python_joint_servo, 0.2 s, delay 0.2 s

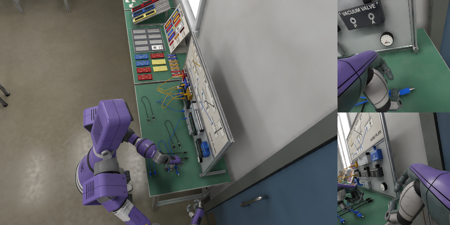R joints 59 46 -80 37 1 76 102, 475 -264 120, -10 86 -50, 80 37 47, 12, tips 18 28 106, 18 66 108, 6 43 74, -10 40 66. L joints 26 12 -48 101 -11 -72 77, 440 -18 41, 14 -31 -94, -94 -33 -3, 12, tips 18 -28 106, 18 -66 108, 6 -43 74, -10 -40 66. Torso joints 525. Base. Camera 167 -446 1576, 17 50 -85, 98 -19 8
right.servo_j([1.024, 0.810, -1.389, 0.650, 0.016, 1.331, 1.788])
right.gripper.move(0.012)
right.move_thumb(0.018, 0.028, 0.106)
right.move_index(0.018, 0.066, 0.108)
right.move_middle(0.006, 0.043, 0.074)
right.move_ring(-0.010, 0.040, 0.066)
left.servo_j([0.455, 0.206, -0.831, 1.755, -0.195, -1.249, 1.351])
left.gripper.move(0.012)
left.move_thumb(0.018, -0.028, 0.106)
left.move_index(0.018, -0.066, 0.108)
left.move_middle(0.006, -0.043, 0.074)
left.move_ring(-0.010, -0.040, 0.066)
torso.move(0.525)
base.move(0.000, 0.000, 0.000)

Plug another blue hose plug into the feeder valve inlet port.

right.servo_j([1.024, 0.812, -1.388, 0.653, 0.017, 1.329, 1.788])
right.move_middle(0.006, 0.043, 0.073)
left.servo_j([0.469, 0.169, -0.855, 1.640, -0.205, -1.154, 1.350])
left.move_thumb(0.017, -0.028, 0.106)
left.move_ring(-0.010, -0.041, 0.065)
